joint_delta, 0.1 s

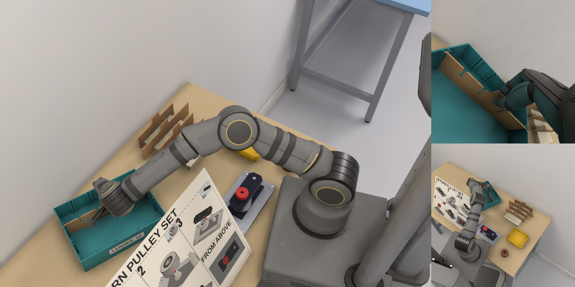R joints 3 59 41 74 -89 69 105, 621 104 931, 6 -12 -99, 74 -66 13, 1, tips 12 30 104, 17 43 106, 2 45 104. Torso joints 593. Base. Camera 169 670 1981, 16 -62 -77, -96 -27 1

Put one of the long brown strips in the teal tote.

R500500500501500500501511t501494500i500512500m500506500 B500500500
